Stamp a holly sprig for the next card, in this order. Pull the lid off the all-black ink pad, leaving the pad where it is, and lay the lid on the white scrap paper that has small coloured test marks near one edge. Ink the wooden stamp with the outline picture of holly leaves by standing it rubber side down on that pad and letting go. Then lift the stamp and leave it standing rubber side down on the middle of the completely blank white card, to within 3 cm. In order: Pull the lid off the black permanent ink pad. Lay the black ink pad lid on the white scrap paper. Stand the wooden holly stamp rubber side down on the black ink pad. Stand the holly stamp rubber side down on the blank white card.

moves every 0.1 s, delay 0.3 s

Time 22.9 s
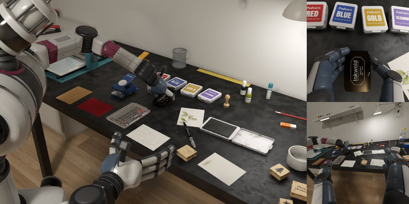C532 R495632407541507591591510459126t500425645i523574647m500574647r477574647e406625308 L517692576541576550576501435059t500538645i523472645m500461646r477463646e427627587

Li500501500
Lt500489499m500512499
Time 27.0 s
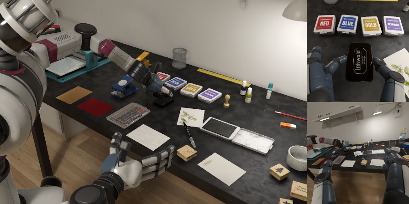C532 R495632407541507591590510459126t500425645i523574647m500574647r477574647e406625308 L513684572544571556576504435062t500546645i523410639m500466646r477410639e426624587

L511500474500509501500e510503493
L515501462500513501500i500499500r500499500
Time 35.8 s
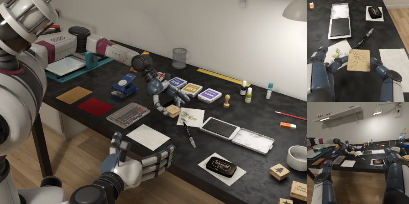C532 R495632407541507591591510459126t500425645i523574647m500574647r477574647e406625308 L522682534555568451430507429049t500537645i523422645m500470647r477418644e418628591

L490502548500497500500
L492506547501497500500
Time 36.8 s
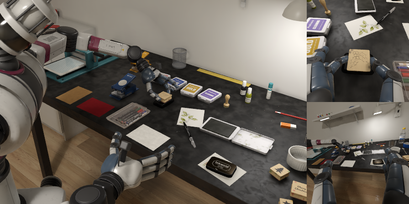C532 R495632407541507591590510459126t500425645i523574647m500574647r477574647e406625308 L514689573558568456435507425049t500537645i523422645m500470647r477419644e403630597

L500502500t500504500m500497500
Lt500505500m500496500
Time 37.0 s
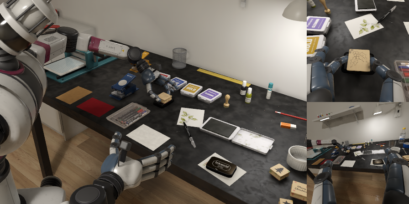C532 R495632407541507591591510459126t500425645i523574647m500574647r477574647e406625308 L514690573558568456435507424050t500537645i523422645m500470647r477419644e403630597

Lt500513500i500489495m500486500r500490494
Lt500515500i500486493m500481500r500485490
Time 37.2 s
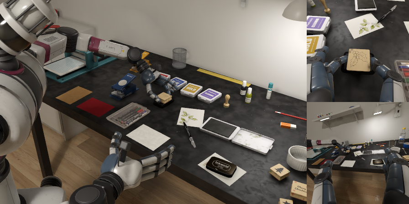C532 R495632407541507591590510459126t500425645i523574647m500574647r477574647e406625308 L514691573558568456435507424053t500539645i523422645m500468647r477419644e403630597

Lt500511500i500483490r500484489
Li500487491r500488491
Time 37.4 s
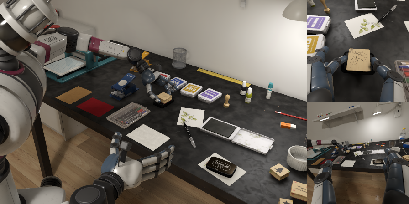C532 R495632407541507591590510459126t500425645i523574647m500574647r477574647e406625308 L514691573558568456435507424057t500541645i523422645m500466647r477419644e403630597

Li500488491r500492493
Lr500494496
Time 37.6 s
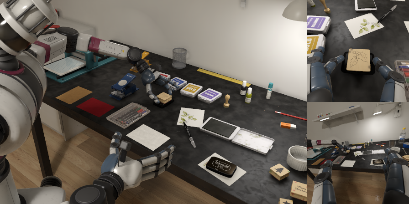C532 R495632407541507591590510459126t500425645i523574647m500574647r477574647e406625308 L514691573558568456435507424078t500550645i523412640m500454647r477409638e403630597

Li500495496
hold
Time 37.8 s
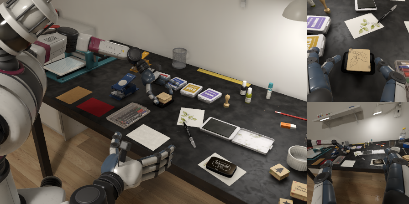C532 R495632407541507591590510459126t500425645i523574647m500574647r477574647e406625308 L514691573558568456435507424086t500553645i523405635m500449647r477402633e403630597

hold
Lt500495500i500499499m500504500
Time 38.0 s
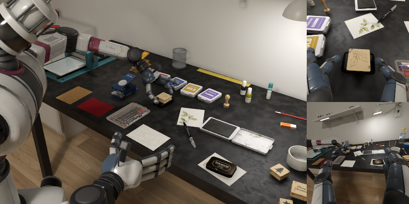C532 R495632407541507591590510459126t500425645i523574647m500574647r477574647e406625308 L514691573558568456435507424087t500553645i523399630m500448647r477398630e403630597

L501499499t500488500m500511500
hold
L501500499t500491500m500511500
Lt500495500m500512500
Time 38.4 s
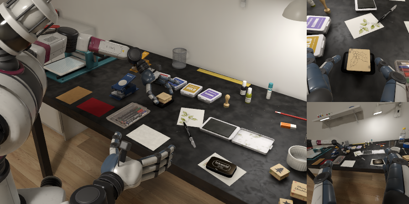C532 R495632407541507591590510459126t500425645i523574647m500574647r477574647e406625308 L514691573558568456435507424084t500552645i523398629m500450647r477398629e403630597

Lt500496500m500512500
Lt500494500m500511500
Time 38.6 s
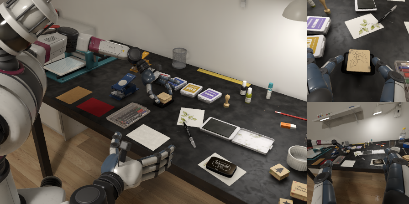C532 R495632407541507591590510459126t500425645i523574647m500574647r477574647e406625308 L514690572558568456435507424069t500544645i523398629m500457647r477398629e403630597

Lt500489500m500505500
Lt500498500m500503499
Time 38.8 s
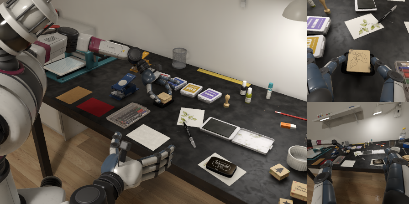C532 R495632407541507591590510459126t500425645i523574647m500574647r477574647e406625308 L514691572558568456435507424061t500542645i523398629m500463647r477398629e403630597

Lt500496499i500503502m500508498r500502502
Lt500495498i500506505m500515496r500506505
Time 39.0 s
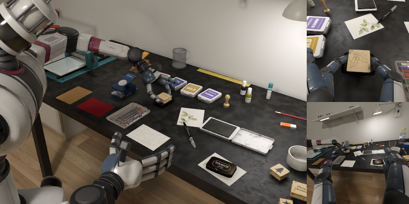C532 R495632407541507591590510459126t500425645i523574647m500574647r477574647e406625308 L514690572558568456435507424052t500539645i523398629m500469647r477398629e403630597

L500498500t500493498i500506505m500515496
L500492500t500491499i500506505m500515497r500506505
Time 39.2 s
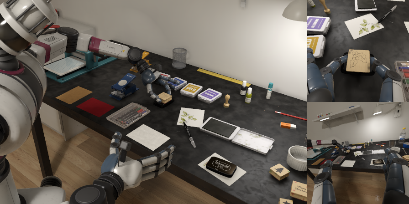C532 R495632407541507591590510459126t500425645i523574647m500574647r477574647e406625308 L514691572558568456435507424051t500537645i523398629m500468647r477398629e403630597

L500486499t500490499i500506505m500513497r500506505
L500482498i500507505r500507505
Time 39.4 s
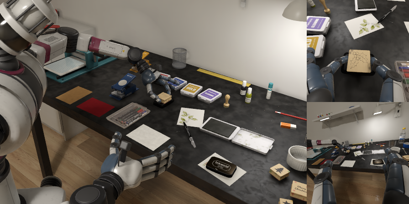C532 R495632407541507591590510459126t500425645i523574647m500574647r477574647e406625308 L514691572558568456435507424050t500538645i523401632m500471646r477401632e403630597

L501483498i500507504r500507505
L501490500i500507504r500507504
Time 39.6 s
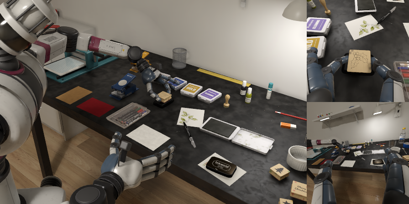C532 R495632407541507591591510459126t500425645i523574647m500574647r477574647e406625308 L514688572558568456435507424049t500538645i523404635m500471646r477404634e403630597

Li500507504r500507504
Li500507504r500506504
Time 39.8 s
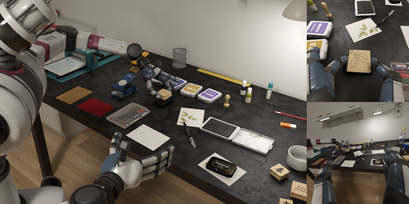C532 R495632407541507591591510459126t500425645i523574647m500574647r477574647e406625308 L514684572558568456435507424049t500538645i523408638m500471646r477408638e403629597

Li500507504r500506503
L498500496i500507503
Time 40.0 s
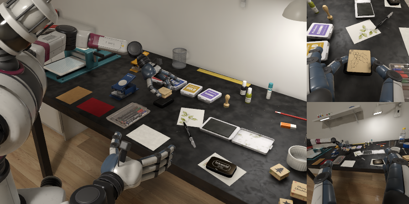C532 R495632407541507591590510459126t500425645i523574647m500574647r477574647e406625308 L515683572558568456435507424049t500538645i523412640m500471646r477412640e403628597

L495500486r500502501
L492500475r500503501
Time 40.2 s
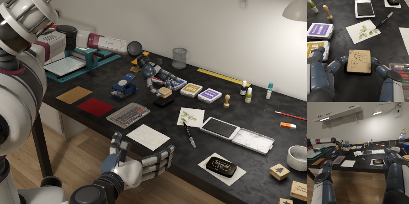C532 R495632407541507591590510459126t500425645i523574647m500574647r477574647e406625308 L515683572558568456435507424049t500538645i523416642m500471646r477415642e403628597

L489500464
L487500456
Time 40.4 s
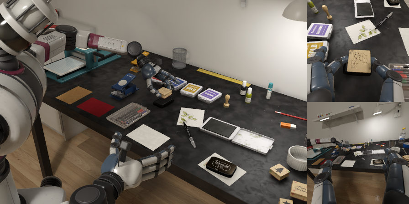C532 R495632407541507591590510459126t500425645i523574647m500574647r477574647e406625308 L514683571558568456435507424049t500538645i523420644m500471646r477419644e402628597

L486498453
L485498452
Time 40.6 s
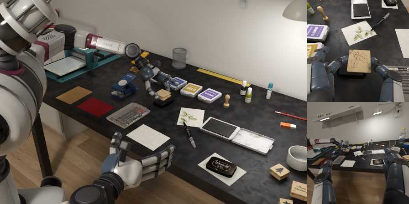C532 R495632407541507591591510459126t500425645i523574647m500574647r477574647e406625308 L512683564558568456435507424049t500538645i523422645m500471646r477419644e401628597

L485498451e501502500
L485498451
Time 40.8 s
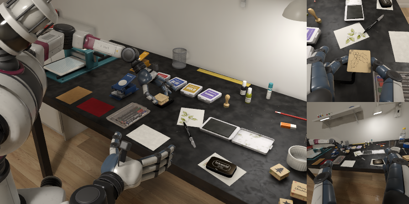C532 R495632407541507591591510459126t500425645i523574647m500574647r477574647e406625308 L510683554558568456435507424049t500538645i523422645m500471646r477421645e400627598

L485500451
L486500452
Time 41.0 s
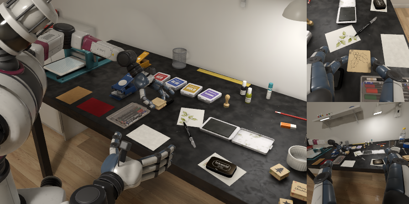C532 R495632407541507591591510459126t500425645i523574647m500574647r477574647e406625308 L507682544559568456435507424049t500538645i523422645m500471646r477421645e400626598

L487501453
L489503456
